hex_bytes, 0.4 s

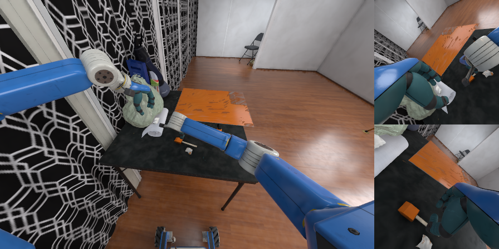R -13 548 493, 0 100 0, 39 0 92, 9, tips 18 29 106, 18 63 108, 6 43 73. L -173 313 432, 0 100 0, -43 0 -90, 40, tips 15 -19 124, 21 -74 125, 4 -75 125. Base. Head 0 43. Camera 1336, 0 68 73, 100 0 0

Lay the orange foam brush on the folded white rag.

7FF8058AC800800800E178067E08077F682D80A8027FF811800800800800800800941800800800800800800800800800800800800800800
